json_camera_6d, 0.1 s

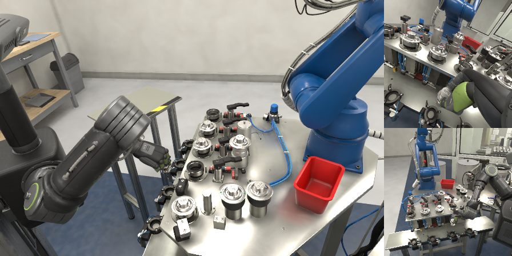R -103 123 970, 20 60 77, 94 12 -33, 14, tips 16 30 113, 18 70 113, 7 50 61, -12 47 56, -26 45 51. Camera 808, -9 -83 -56
{"arm": {"position": [-0.103, 0.123, 0.970], "rotation": [0.291, -0.791, 0.538, 0.935, 0.117, -0.334], "gripper": 0.014, "thumb": [0.016, 0.030, 0.113], "index": [0.018, 0.070, 0.113], "middle": [0.007, 0.050, 0.061], "ring": [-0.012, 0.047, 0.056], "little": [-0.026, 0.045, 0.051]}}

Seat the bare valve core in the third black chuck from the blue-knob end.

{"arm": {"position": [-0.098, 0.166, 1.001], "rotation": [0.228, -0.798, 0.558, 0.957, 0.079, -0.279], "gripper": 0.000, "thumb": [0.018, 0.044, 0.109], "index": [0.020, 0.057, 0.111], "middle": [0.006, 0.050, 0.061], "ring": [-0.012, 0.047, 0.055], "little": [-0.026, 0.045, 0.051]}}
